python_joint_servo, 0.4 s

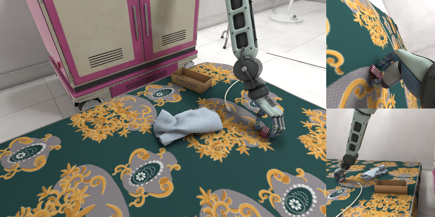R joints 98 106 -11 40 -24 -14 10, 91 -890 15, -25 -16 -95, 18 -98 12, 39, tips 11 13 104, 18 65 105, 3 65 105, -10 65 102, -23 67 91. Camera -455 -1074 507, 44 64 -64, 81 -59 -3
arm.servo_j([1.716, 1.856, -0.189, 0.694, -0.422, -0.245, 0.176])
arm.gripper.move(0.039)
arm.move_thumb(0.011, 0.013, 0.104)
arm.move_index(0.018, 0.065, 0.105)
arm.move_middle(0.003, 0.065, 0.105)
arm.move_ring(-0.010, 0.065, 0.102)
arm.move_little(-0.023, 0.067, 0.091)

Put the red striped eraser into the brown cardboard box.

arm.servo_j([1.718, 1.862, -0.193, 0.691, -0.416, -0.254, 0.174])
arm.gripper.move(0.030)
arm.move_thumb(0.013, 0.018, 0.104)
arm.move_index(0.018, 0.060, 0.105)
arm.move_middle(0.003, 0.061, 0.105)
arm.move_ring(-0.010, 0.060, 0.102)
arm.move_little(-0.023, 0.061, 0.091)
